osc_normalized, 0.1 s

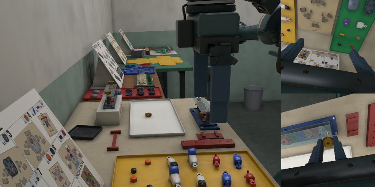R 285 -282 121, 0 0 -100, -3 100 0, 23. L 426 376 305, 0 0 -100, 0 100 0, 110. Base. Camera 514 790 429, 2 -97 -26, -100 -1 -4

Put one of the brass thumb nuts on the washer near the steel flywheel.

[-0.003, -0.002, -0.007, 0.000, 0.000, 0.000, 1.00, 0.000, 0.000, 0.000, 0.000, 0.000, 0.000, -1.00, 0.000, 0.000, 0.000]
